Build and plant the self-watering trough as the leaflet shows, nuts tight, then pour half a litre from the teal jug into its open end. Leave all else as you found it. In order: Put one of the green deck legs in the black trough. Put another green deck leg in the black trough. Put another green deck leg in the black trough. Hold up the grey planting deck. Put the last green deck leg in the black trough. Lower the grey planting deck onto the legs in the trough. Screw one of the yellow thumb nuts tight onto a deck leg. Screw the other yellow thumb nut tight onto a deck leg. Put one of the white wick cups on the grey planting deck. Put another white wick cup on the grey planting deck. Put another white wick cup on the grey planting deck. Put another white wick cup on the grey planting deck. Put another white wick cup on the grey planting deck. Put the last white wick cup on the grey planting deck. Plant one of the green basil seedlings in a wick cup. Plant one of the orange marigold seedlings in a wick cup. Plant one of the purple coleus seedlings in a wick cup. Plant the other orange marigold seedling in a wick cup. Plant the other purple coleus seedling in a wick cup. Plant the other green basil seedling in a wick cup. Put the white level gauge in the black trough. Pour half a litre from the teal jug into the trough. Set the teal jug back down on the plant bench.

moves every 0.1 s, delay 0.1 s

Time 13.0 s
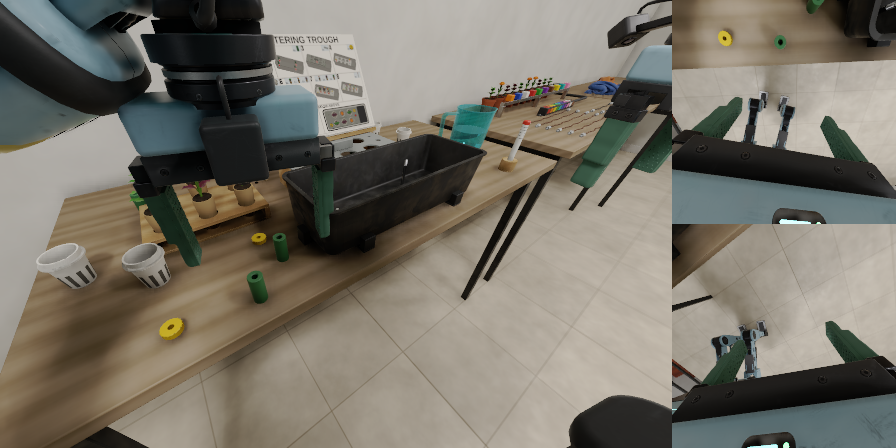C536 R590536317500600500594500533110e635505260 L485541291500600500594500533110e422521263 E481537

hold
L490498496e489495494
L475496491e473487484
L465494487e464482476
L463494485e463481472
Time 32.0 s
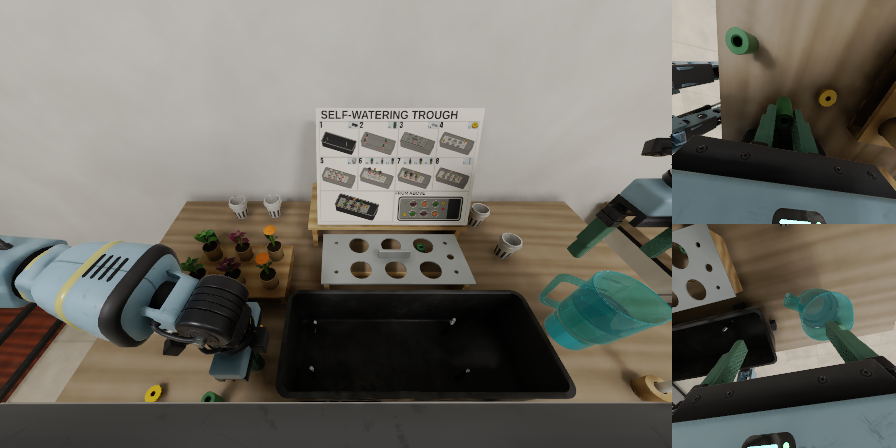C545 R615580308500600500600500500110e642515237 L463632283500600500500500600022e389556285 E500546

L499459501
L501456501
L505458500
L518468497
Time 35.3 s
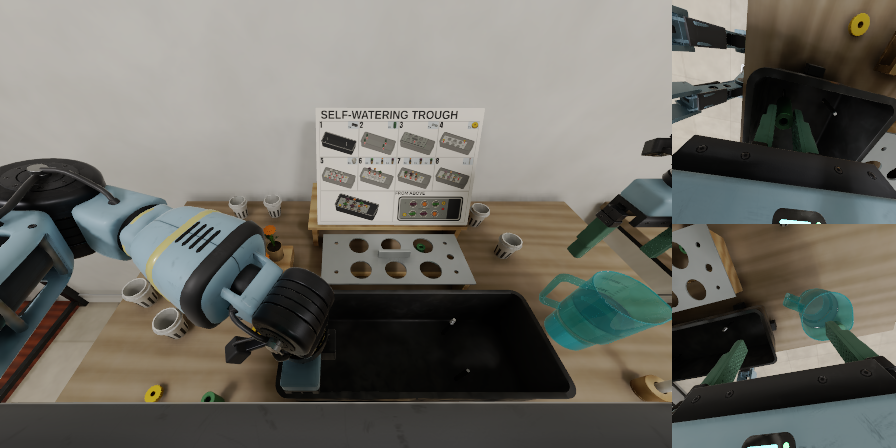C545 R615580308500600500600500500110e642515237 L492621277500600500500500600022e420550301 E500546

L499518500
L499518500e502508499
L500518500
L501517500
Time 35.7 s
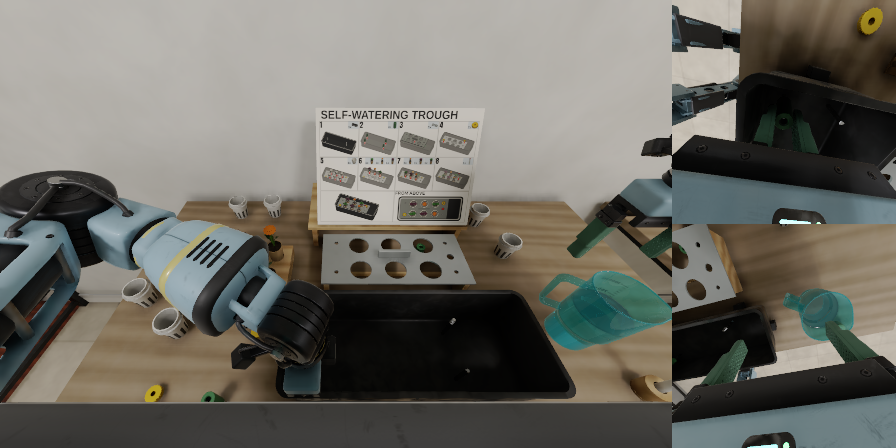C545 R615580308500600500600500500110e642515237 L492629277500600500500500600022e421554301 E500546

L501515500
L501513500
L500511499
L499509499
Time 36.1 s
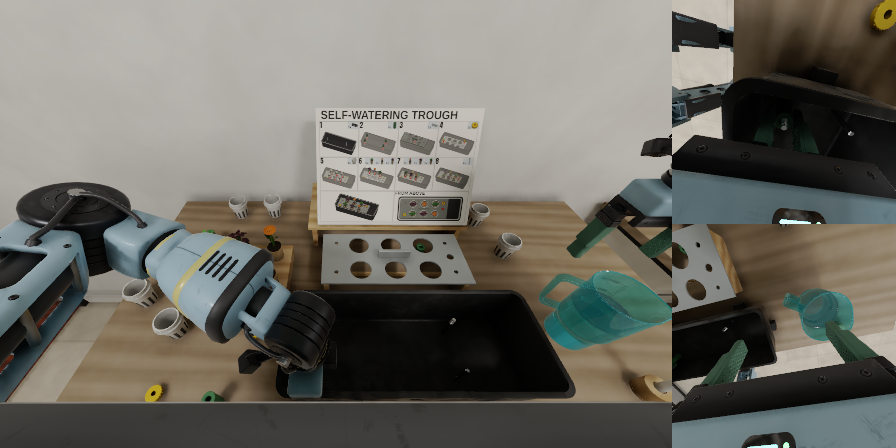C545 R615580308500600500600500500110e642515237 L492634277500600500500500600022e422558300 E500546

L500508499
L500507499500499500520
hold
hold
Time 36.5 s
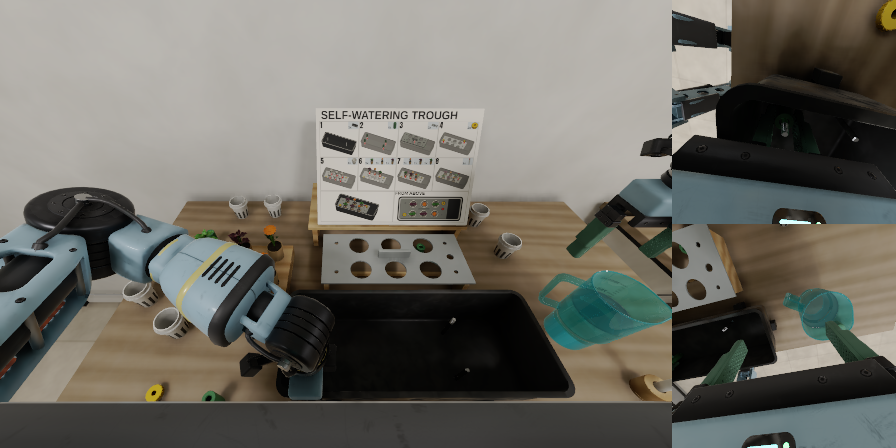C545 R615580308500600500600500500110e642515237 L492638277500600500499500600031e422560300 E500546

L501500501
hold
hold
hold
L500490500
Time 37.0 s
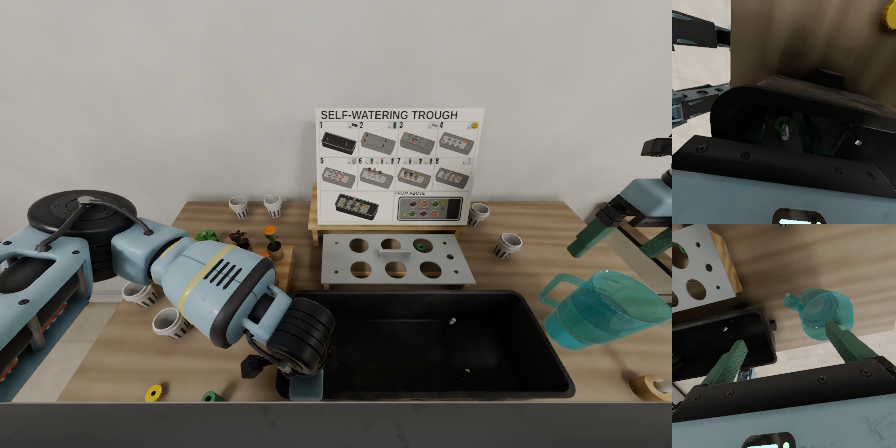C545 R615580308500600500600500500110e642515237 L492638277500600500499500600042e422561300 E500546

L499480500
L499470500
L500464500500500500504e498474502
L500458501
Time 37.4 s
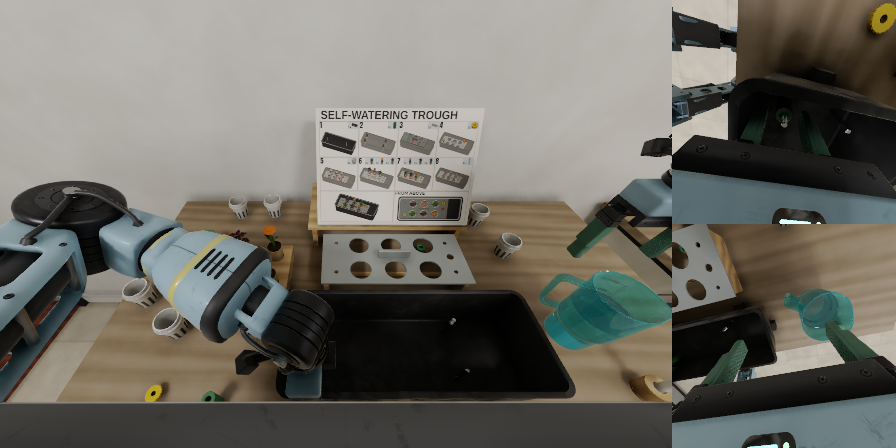C545 R615580308500600500600500500110e642515237 L492630277500600500499500600042e421556301 E500546

L500454501
L499455501499501501497
L496457505500503501500
L487467514500508500500
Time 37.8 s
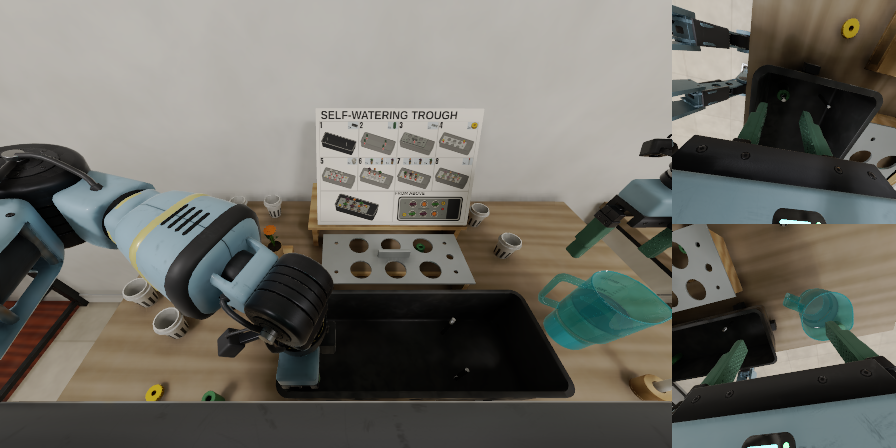C545 R615581308500600500600500500110e642515237 L492612277500600500500500600043e419544301 E500546

L479478523500513500500
L474490528500515500500
L473497530500516500500
L473501531499517500504
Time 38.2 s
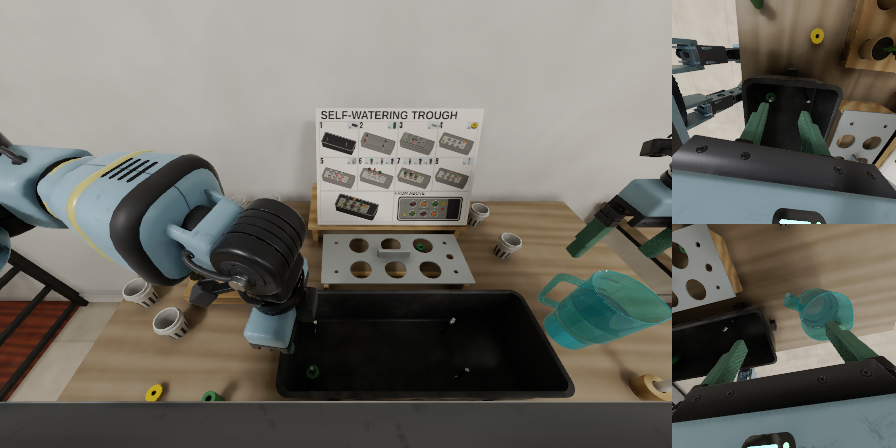C545 R615581308500600500600500500110e642515237 L484601286500600501516499599043e408538297 E500546

L473501531500517501500e473499486
L472501530500517501500
L473500530500517500500
L472501530500517500500
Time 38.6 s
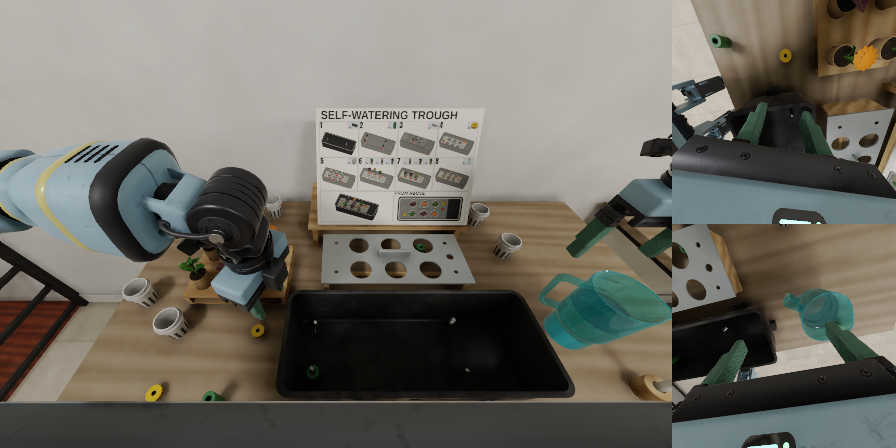C545 R615581308500600500600500500110e642515237 L472601299500600500540500592047e396538290 E500546

L471500531501517500500
L471500530501516500500
L472501530500516500503
L473501530500517501500
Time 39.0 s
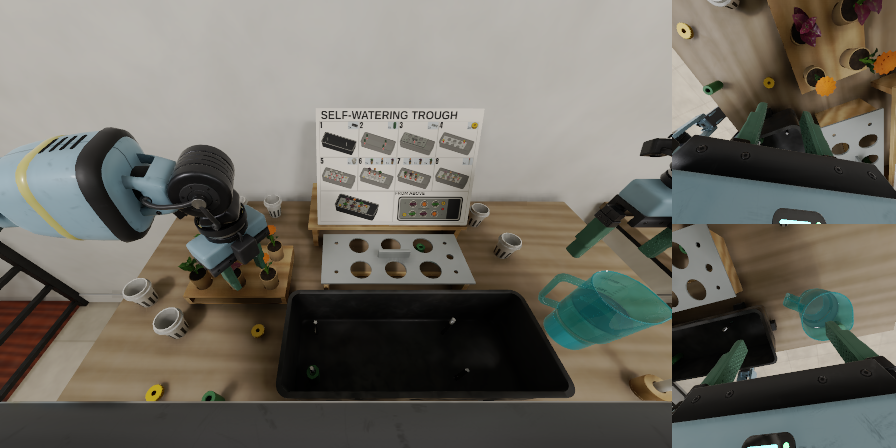C545 R615581308500600500600500500110e642515237 L460601312500600500561500579047e388540285 E500546

L473500531501517501496
L473500531501517500500
L473500531500517500500e496499497
L473500531500517500500
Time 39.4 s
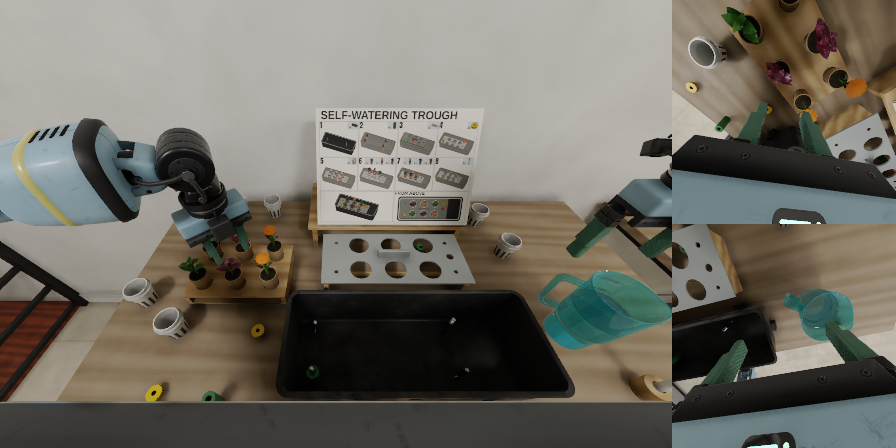C545 R615581308500600500600500500110e642515237 L448602325500600500579500561046e384541282 E500546

L473500531500517500500
L473500531501517500500
L473501531501517500504
L472500530500516501500
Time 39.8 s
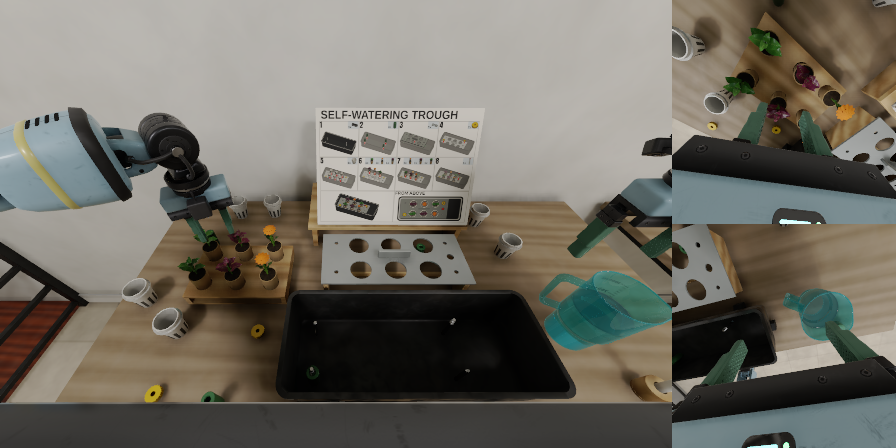C545 R615580308500600500600500500110e642515236 L436601338501600500592500540046e384541281 E500546

L472499529500516501500
L474499529501517500500
L474499529501517500505
L474499530500517500500
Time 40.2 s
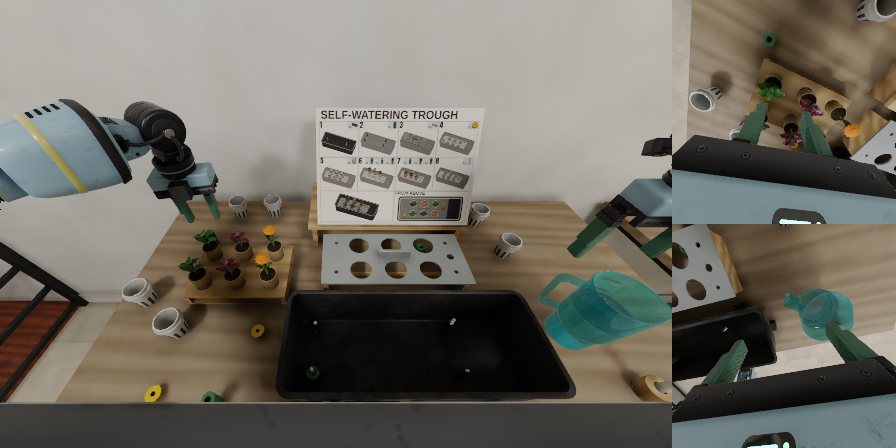C545 R615580308500600500600500500110e642515237 L424601351500600500599500516050e386542284 E500546

L474501531500517500497
L475509529501516501500
L479516524501513501500
L488518513
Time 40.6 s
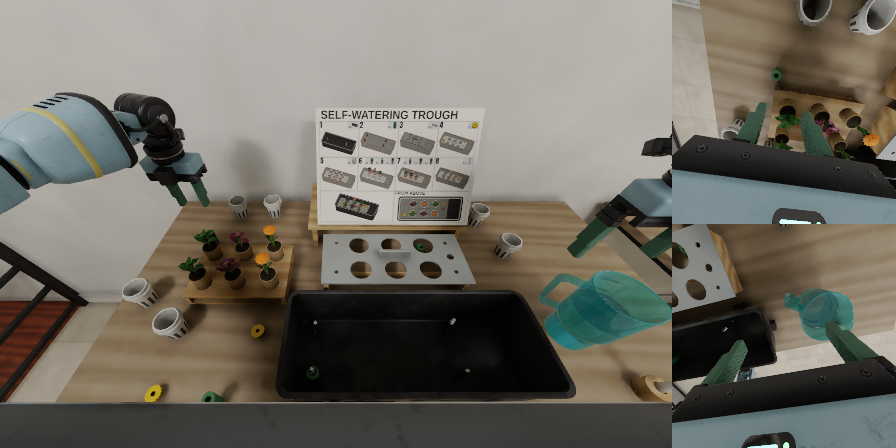C545 R615580308500600500600500500110e642515237 L414602362501600499600499494048e393544289 E500546

L496511504
hold
hold
hold
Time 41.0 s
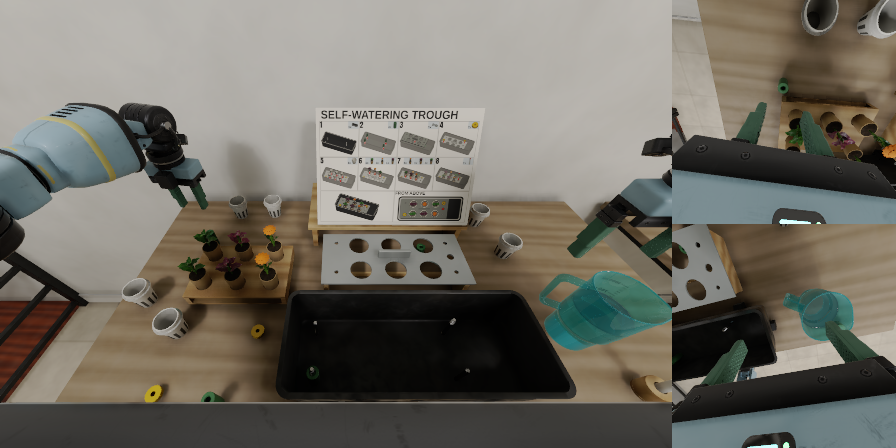C545 R615580308500600500600500500110e642515237 L410607367500600500599500486048e396547291 E500546

L500500500500501500500
hold
hold
L500508501500497500500
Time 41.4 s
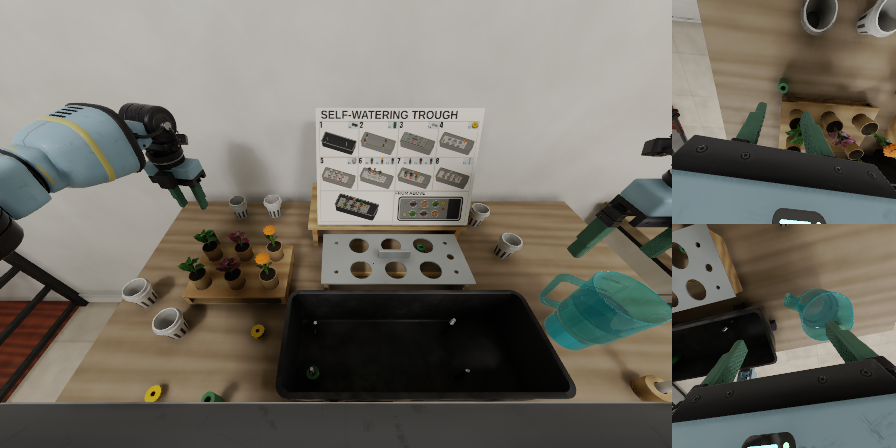C545 R615580308500600500600500500110e642515237 L410607367500600500599500485048e396547291 E500546

L500516502500493500503
L499523502500492500500
L499524502500491500496
L499523502500491500500
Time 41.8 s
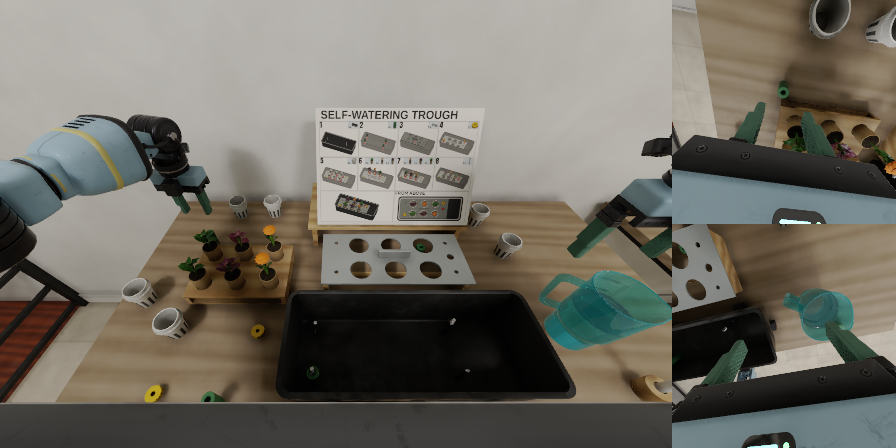C545 R615580308500600500600500500110e642515236 L410614367500600500600500495051e397550291 E500546

L499520502500492500496
L499515502501494500500
L500512501500496500500
L500507500500498500500
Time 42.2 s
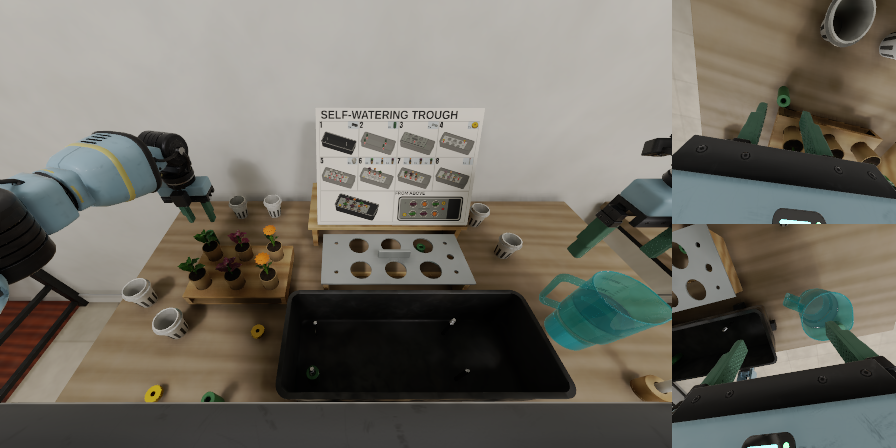C545 R615580308500600500600500500110e642515236 L409622368500600500600500505046e400554292 E500546

L500503500
hold
hold
L500507500500500500503
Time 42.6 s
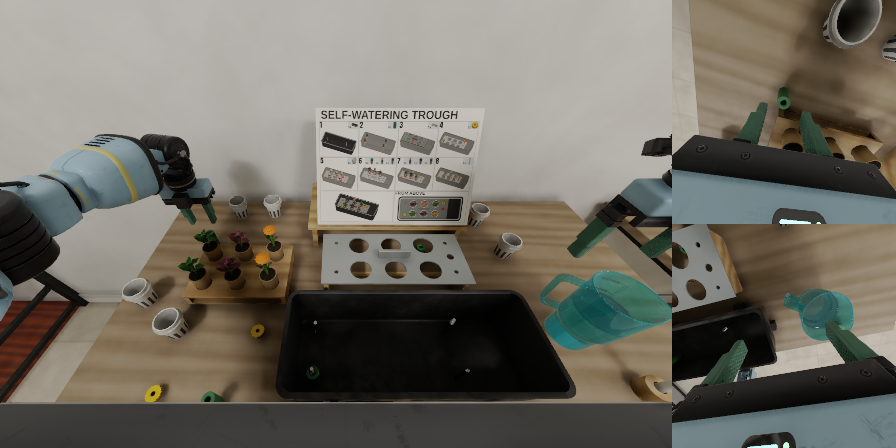C545 R615580308500600500600500500110e642515237 L409623368500600500600500506046e400555293 E500546

L500515501500500500496
L499521501
L499522501500500500497
L500521500
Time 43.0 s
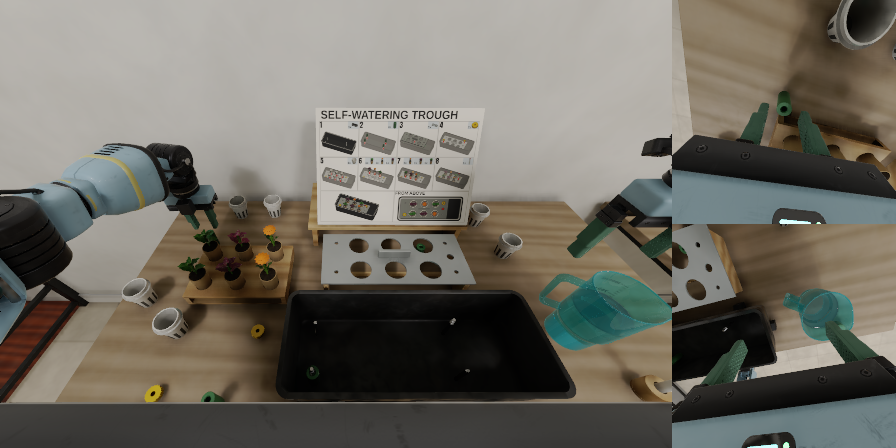C545 R615580308500600500600500500110e642515237 L409630368500600500600500506041e402558293 E500546

L500518499
L500515499
L500512500
L500507500
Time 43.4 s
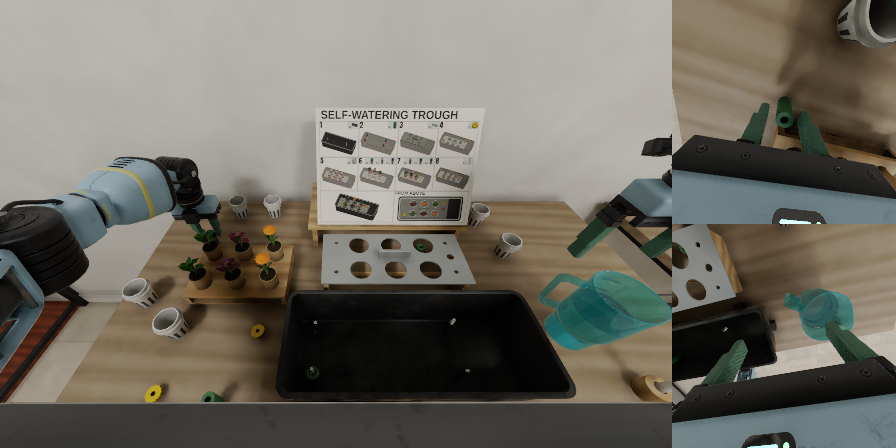C545 R615580308500600500600500500110e642515237 L409637368500600500600500506041e404562294 E500546

L500502500500500500503
hold
L500499500500500500460
L500500500500500500460
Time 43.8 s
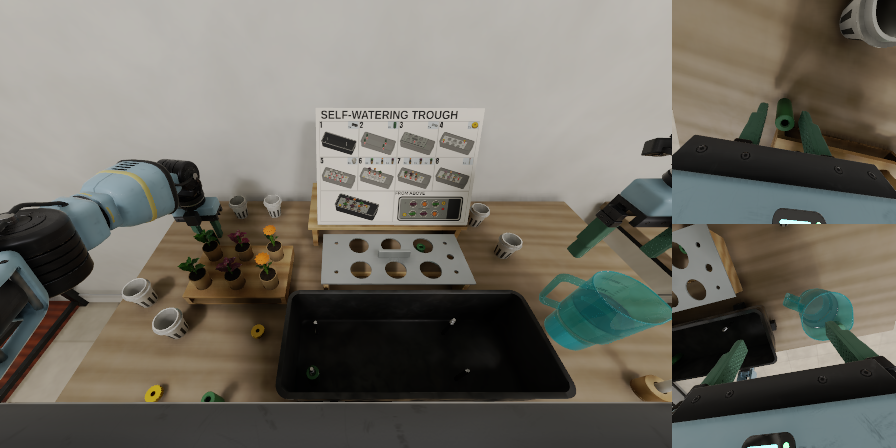C545 R615580308500600500600500500110e642515237 L409639368500600500600500506042e405563294 E500546

L500500500500500501466
hold
hold
hold
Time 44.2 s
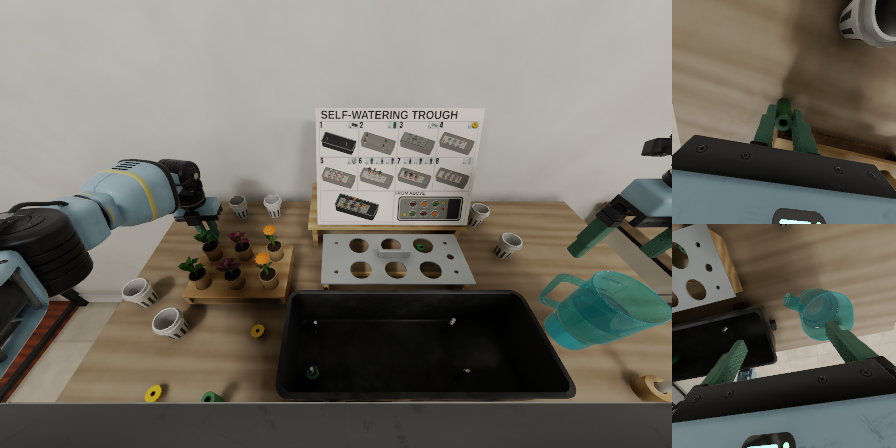C545 R615580308500600500600500500110e642515237 L409638368499600500600501506022e405563294 E500546

L500490500
L500479500
L500468500
L501463499
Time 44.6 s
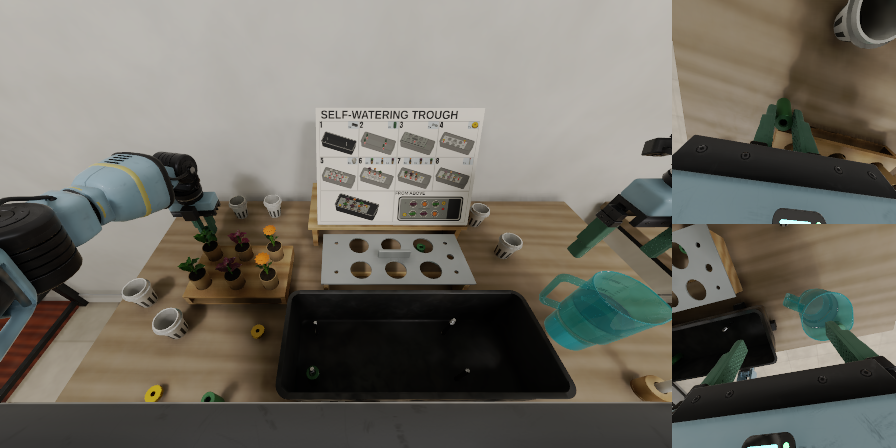C545 R615580308500600500600500500110e642515236 L409634368499600500600501506022e403560293 E500546

L500456500
L500453500
L500452500
L502453499500499499500
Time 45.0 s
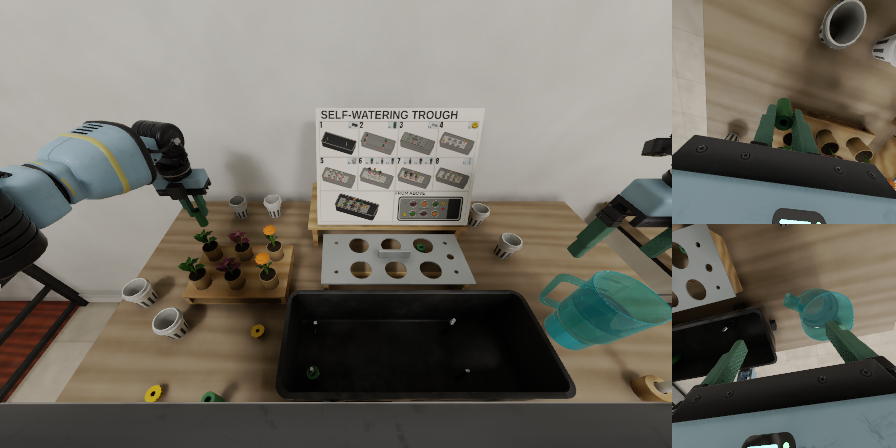C545 R615580308500600500600500500110e642515237 L409614368499600500600501506022e399552292 E500546

L505455497500497499500
L509458494500495500500
L519472485500490500500
L528488477500486500500
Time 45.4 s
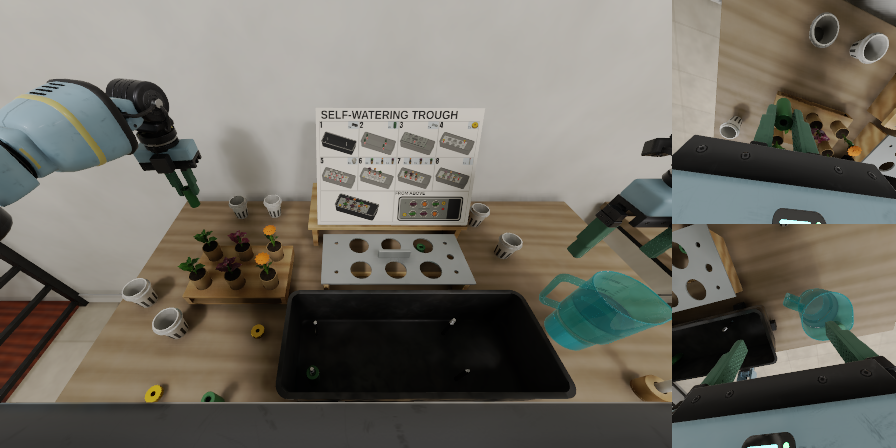C545 R615580308500600500600500500110e642515237 L412595366500600501599500512022e396543291 E500546

L532498473499483500500
L533500473499483500500
L533501473500483499500
L532501473500482499500
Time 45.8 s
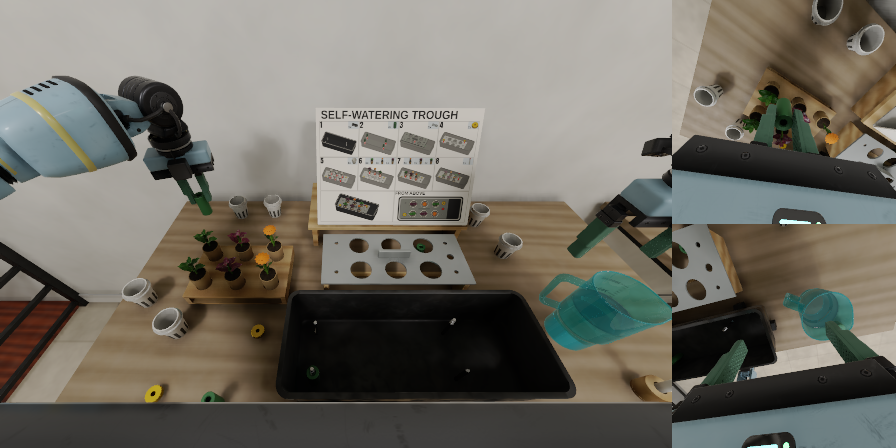C545 R615580308500600500600500500110e642515237 L426594355499600501593501536022e391541287 E500546

L532500473499482499500
L533499473499483500500
L533500473500483500500
L532501473500483500500
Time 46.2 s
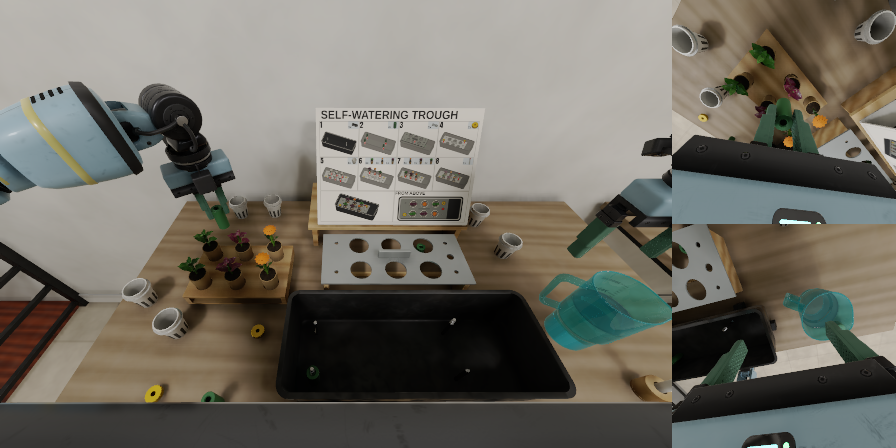C545 R615580308500600500600500500110e642515237 L440593343499600500581500559022e389541285 E500546

L532501472499483499500
L532500472499483499500
L533500473500482500500
L533501473500482500500e511495507
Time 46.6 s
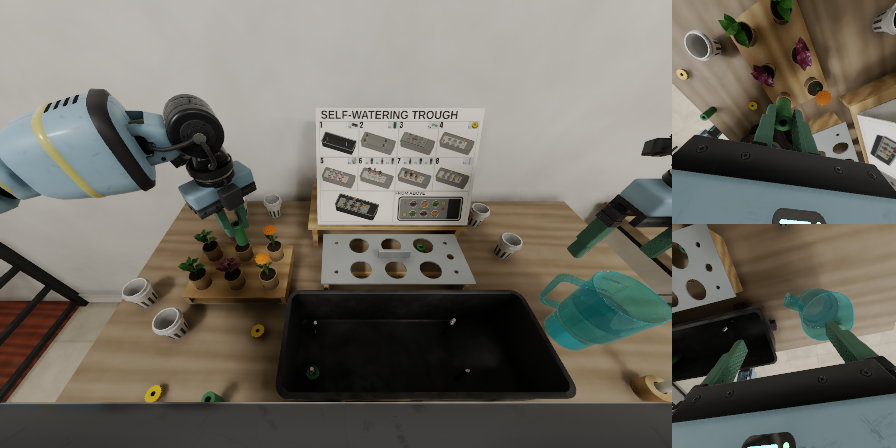C545 R615580308500600500600500500110e642515237 L453594331500600500563500577022e390540286 E500546

L534501473500483500500
L533500473500483499500
L533500473500483499500
L533499473500482500500
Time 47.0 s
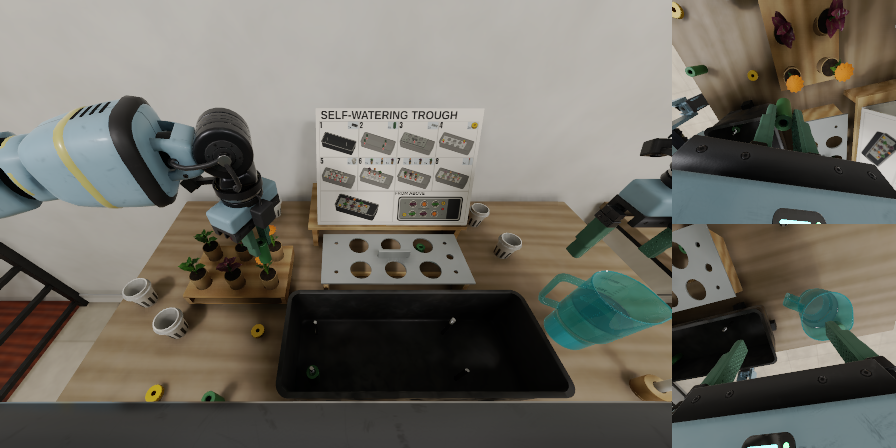C545 R615581308500600500600500500110e642515237 L468594320500600501542499591022e396539290 E500546

L534499473499482500500
L534500472499483500500
L533501473500483500500
L531503475500484499500
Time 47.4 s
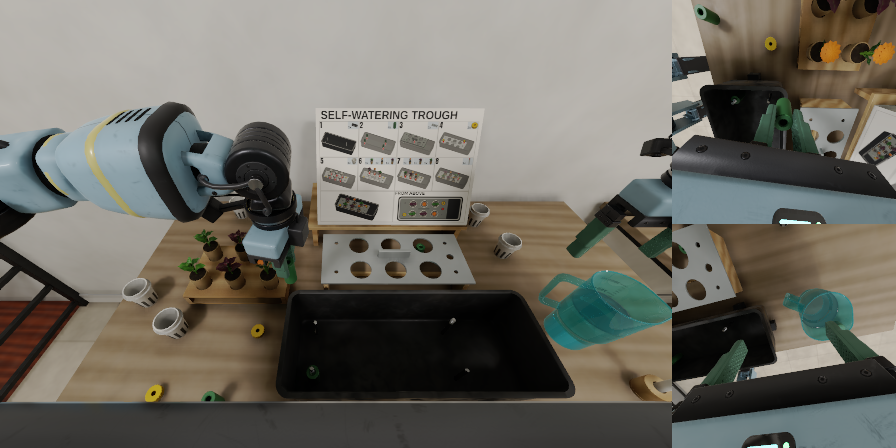C545 R615580308500600500600500500110e642515237 L482594308499600500517500599022e405538295 E500546

L524513480500487499500e520501508
L515523486500491500500
L507526493500495500500
L502525497
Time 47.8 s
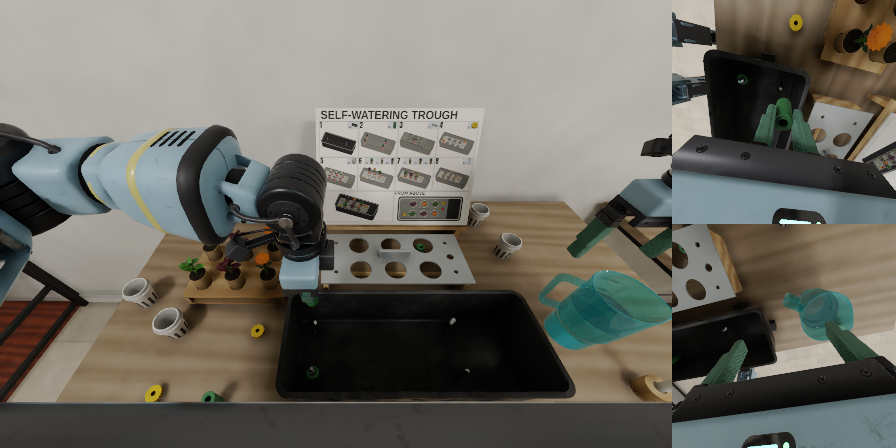C545 R615580308500600500600500500110e642515237 L491599301500600500501500600022e414539299 E500546

L500521500
L499516501
L500509501
hold
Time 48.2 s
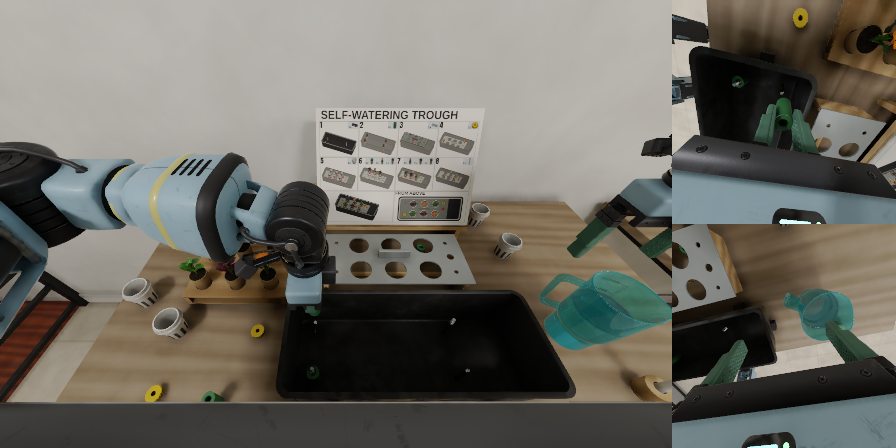C545 R615580308500600500600500500110e642515237 L492608300500600500499500600022e415544300 E500546

hold
hold
L500507498
L500515497
L500518498
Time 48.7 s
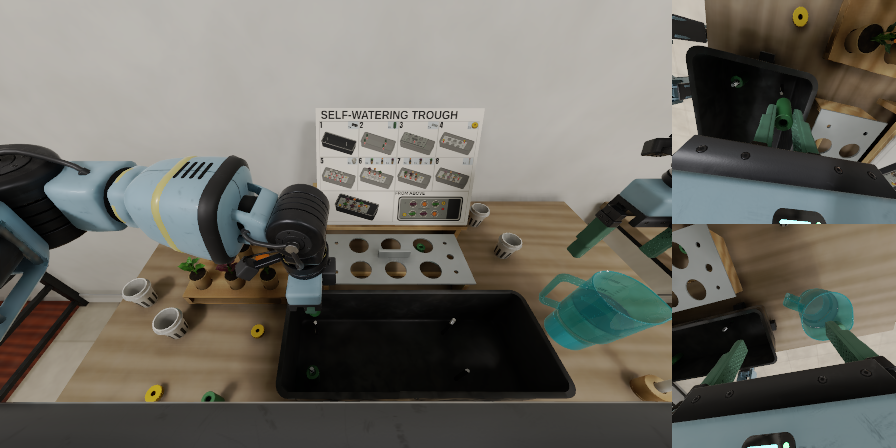C545 R615580308500600500600500500110e642515237 L492610300500600500499500600022e415545300 E500546

L501516499
L501515499
L500514499
L500511500
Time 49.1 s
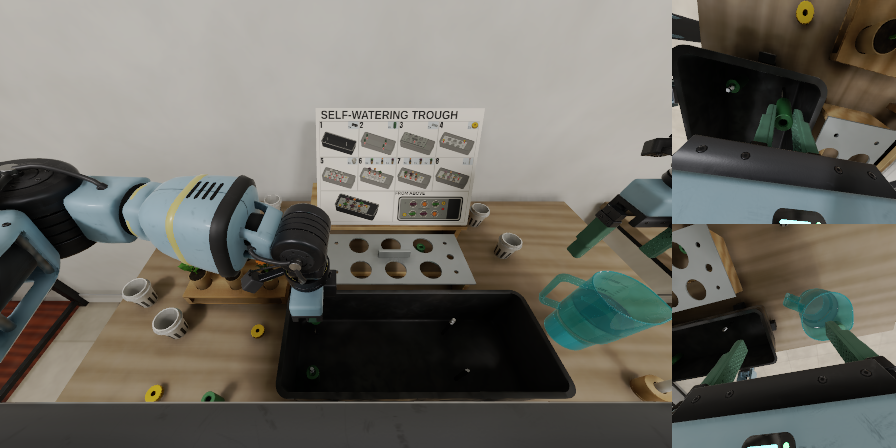C545 R615580308500600500600500500110e642515237 L492617299500600500499500600022e416550300 E500546

L500510500
L500509500
L500507500
L500505500
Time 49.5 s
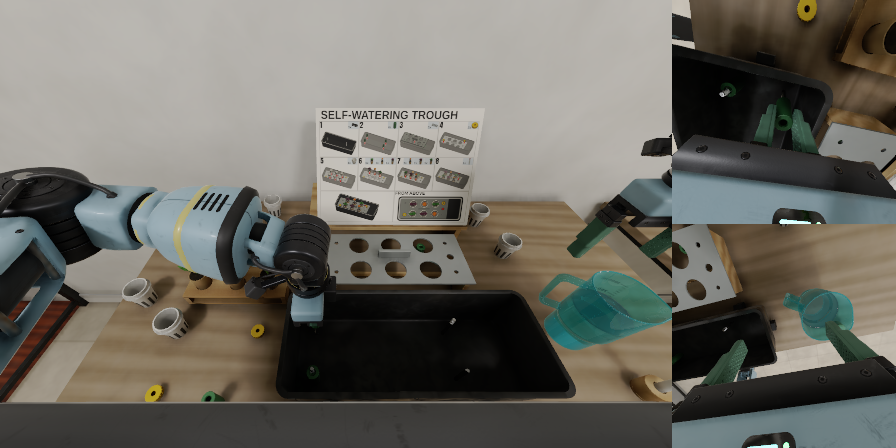C545 R615580308500600500600500500110e642515237 L492622299500600500499500600022e416552300 E500546

hold
hold
hold
L500507500
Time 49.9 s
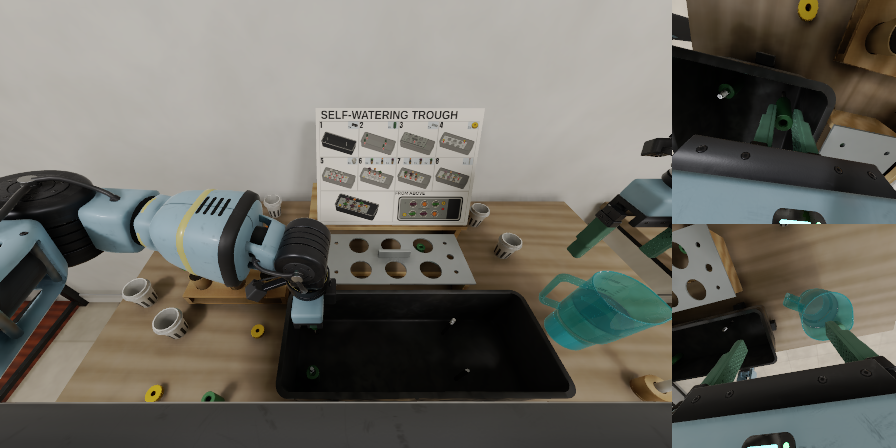C545 R615580308500600500600500500110e642515237 L492623299500600500499500600022e416553300 E500546

L500514500
L500517500
L500517500
L500516501
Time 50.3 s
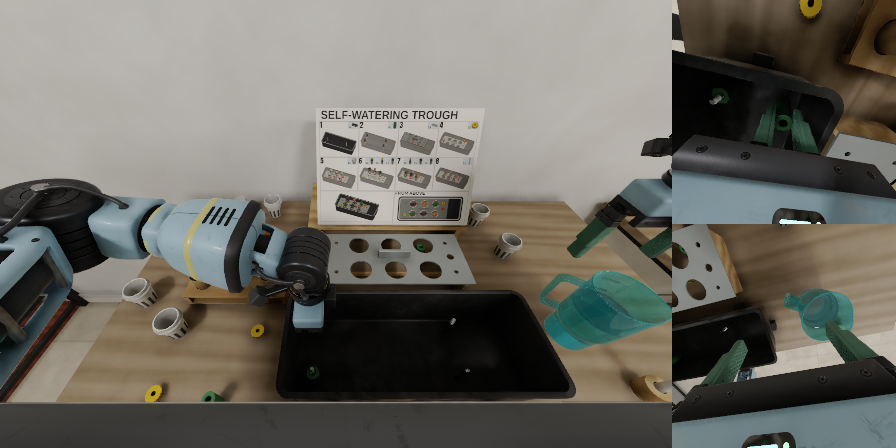C545 R615580308500600500600500500110e642515237 L492628299500600500499500600022e417556299 E500546

L501515501
L501513501
L501512500
L500509500e502502500
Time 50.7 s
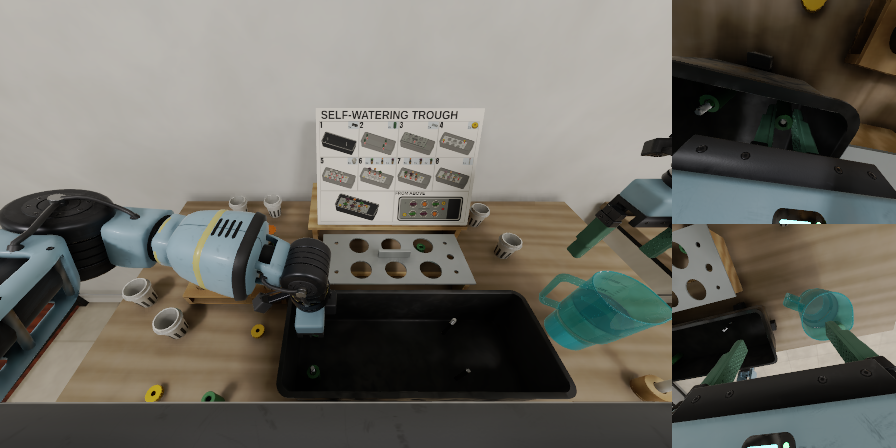C545 R615580308500600500600500500110e642515237 L492635300500600500499500600021e417560299 E500546

L500507500500500500520
hold
hold
hold
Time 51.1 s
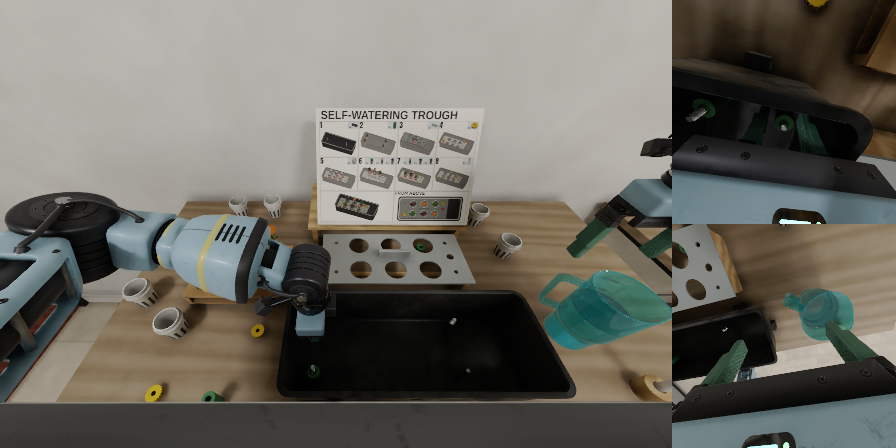C545 R615580308500600500600500500110e642515237 L492637300500600500499500600041e418561299 E500546

hold
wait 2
L499491500
L499481500500500500505
L500472501
